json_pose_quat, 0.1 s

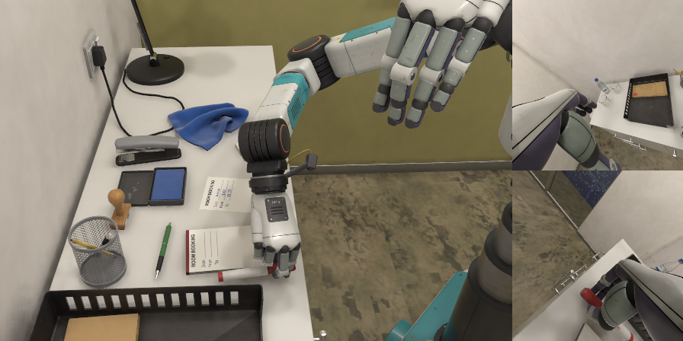R 479 -277 36, 10 -1 -100, 55 84 5, 14, tips 14 31 122, 23 60 122, 6 59 123, -8 29 64, -17 31 56. L 513 -89 482, 0 0 -100, -100 0 0, 93, tips 15 10 122, 21 -103 119, 4 -105 123, -13 -106 119, -28 -102 98. Camera 933 90 724, -57 -53 -63, -68 73 0
{"right": {"position": [0.479, -0.277, 0.036], "rotation": [0.048, 0.286, 0.957, 0.011], "gripper": 0.014, "thumb": [0.014, 0.031, 0.122], "index": [0.023, 0.060, 0.122], "middle": [0.006, 0.059, 0.123], "ring": [-0.008, 0.029, 0.064], "little": [-0.017, 0.031, 0.056]}, "left": {"position": [0.513, -0.089, 0.482], "rotation": [0.000, 0.707, -0.707, -0.001], "gripper": 0.093, "thumb": [0.015, 0.010, 0.122], "index": [0.021, -0.103, 0.119], "middle": [0.004, -0.105, 0.123], "ring": [-0.013, -0.106, 0.119], "little": [-0.028, -0.102, 0.098]}}

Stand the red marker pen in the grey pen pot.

{"right": {"position": [0.479, -0.276, 0.039], "gripper": 0.000, "thumb": [0.014, 0.040, 0.120], "index": [0.023, 0.058, 0.122], "middle": [0.005, 0.053, 0.121], "ring": [-0.008, 0.029, 0.062], "little": [-0.016, 0.031, 0.058]}}
